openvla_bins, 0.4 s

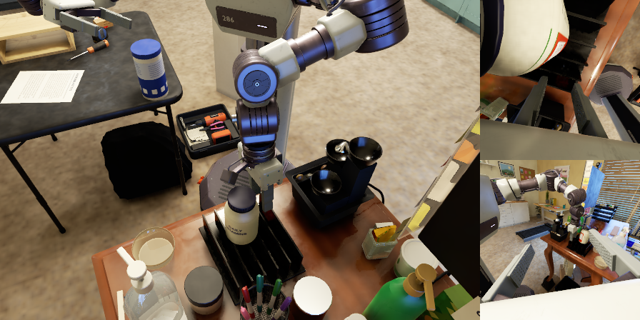R -292 -301 819, 89 40 -20, -37 43 -82, 104. L 48 91 811, 7 75 65, -44 -56 70, 44. Camera 1651, 0 -66 -75

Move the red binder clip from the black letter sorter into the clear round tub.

128 128 128 128 128 128 255 129 138 140 128 130 130 107
